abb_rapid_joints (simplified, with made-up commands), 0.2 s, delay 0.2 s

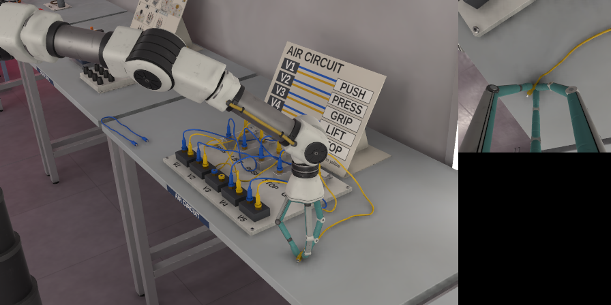R joints 42 88 -103 43 -46 55 -152, 173 -833 5, -13 -1 -99, 5 -100 0, 4, tips 0 -12 198, 6 4 197, -2 5 196. Torso joints 518. Base. Camera -893 -1239 902, 77 42 -48, 44 -89 -7
MoveAbsJ [41.8,88.5,-102.9,43.5,-46.5,54.9,-151.8], v10, fine, tool0;
g_MoveTo 4.2;
Set_thumb [0.0,-12.0,197.8];
Set_index [6.3,4.3,197.0];
Set_middle [-2.3,5.4,196.4];
Set_torso [517.6];
Set_base [0.0,0.0,0.0];

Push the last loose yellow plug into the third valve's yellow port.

MoveAbsJ [44.7,93.4,-98.6,48.4,-54.3,58.3,-148.2], v150, fine, tool0;
g_MoveTo 12.1;
Set_thumb [0.5,7.4,190.8];
Set_index [-10.9,-11.8,186.9];
Set_middle [6.5,-11.9,190.5];
Set_base [0.1,0.1,0.0];
